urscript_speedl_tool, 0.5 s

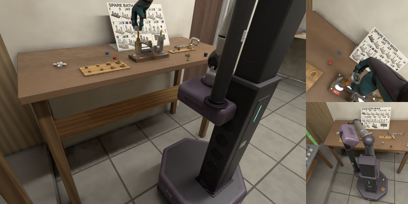R -70 137 940, 0 100 0, -56 0 83, 29, tips 14 24 125, 24 68 126, 6 68 125, -10 43 56, -22 42 51. Base. Camera 1151, 3 53 85, 100 -5 0

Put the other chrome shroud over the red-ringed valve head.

speedl(in_tool([-0.004, 0.005, 0.010, 0.00, 0.00, 0.00]), a=5)
rq_move(219)
set_thumb([0.000, 0.000, 0.000])
set_index([0.000, 0.000, 0.000])
set_middle([0.000, 0.000, 0.000])
set_ring([0.000, 0.000, 0.000])
set_little([0.000, 0.000, 0.000])
set_base([0.000, 0.000, 0.000])
